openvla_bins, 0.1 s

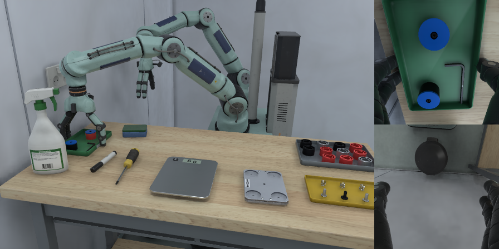R -213 -184 1678, 0 93 36, -21 35 -91, 152, tips 0 -92 177, 15 90 178, -15 90 178. L -390 56 1183, -1 93 36, 98 8 -19, 124, tips 0 76 176, 15 -70 178, -15 -70 178. Camera 496, 0 -93 -36

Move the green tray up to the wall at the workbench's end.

128 128 128 128 128 128 255 128 128 128 128 128 128 128 128 128 128 128 128 128 128 128 186 128 134 127 128 123 128 128 123 128
